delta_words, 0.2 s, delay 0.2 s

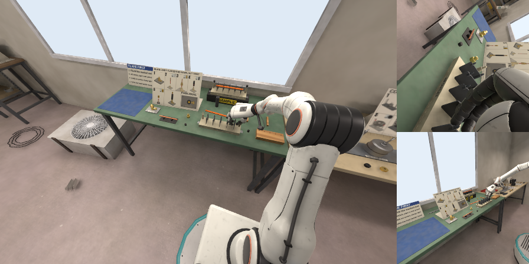R 253 641 659, 8 93 36, -94 -5 33, 14, tips 21 49 177, 34 84 178, 9 84 178, -14 57 86, -31 57 78. Base. Head 20 48. Camera 718, 0 75 67, 100 0 0

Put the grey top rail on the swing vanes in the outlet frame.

R left 3 up 40 away 1 tipnear 1 cw 3 tipleft 1 open 1t500499500i500500500m500500500r500501505l500500505 B500500500 E499500
